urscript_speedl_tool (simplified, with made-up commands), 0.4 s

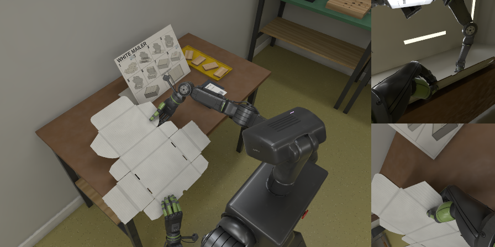R -165 1020 905, -69 27 -67, -20 82 54, 2, tips 15 35 125, 21 51 126, 4 53 126, -12 53 122, -28 53 110. L -66 1164 568, -29 -18 94, -28 95 10, 0, tips 15 -39 123, 21 -51 125, 6 -52 125, -13 -51 121, -28 -48 109. Base. Camera 1984, 0 76 65, 100 0 0

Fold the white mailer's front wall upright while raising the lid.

right: speedl(in_tool([-0.001, -0.003, -0.001, -0.01, 0.04, -0.14]), a=5)
right: rq_move(255)
right: set_thumb([0.015, 0.108, -0.063])
right: set_index([-0.008, -0.060, -0.032])
right: set_middle([0.003, -0.022, -0.016])
right: set_ring([0.002, -0.019, -0.006])
right: set_little([0.000, -0.009, -0.002])
left: speedl(in_tool([-0.001, -0.013, -0.001, -0.12, 0.01, -0.06]), a=5)
left: rq_move(255)
left: set_thumb([0.000, 0.000, 0.000])
left: set_index([0.000, 0.000, 0.000])
left: set_middle([0.001, -0.010, 0.005])
left: set_ring([0.000, 0.000, 0.000])
left: set_little([0.000, 0.000, 0.000])
set_base([0.000, 0.000, 0.000])
